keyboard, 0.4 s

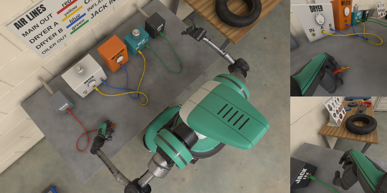R 275 1185 752, -58 78 26, 69 29 66, 13, tips 17 27 106, 17 67 108, 6 43 74, -10 40 66, -21 39 59. L -208 1349 129, 49 85 18, 35 0 -94, 1, tips 17 -35 106, 18 -57 107, 7 -44 66, -10 -40 59, -21 -39 54. Base. Camera 1347, 1 97 24, 100 -1 0

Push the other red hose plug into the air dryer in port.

R> x1 L> a9 r55 w12 k1 q9 x1 index 0 1 -1 middle 0 -1 -1 ring 0 -1 -1
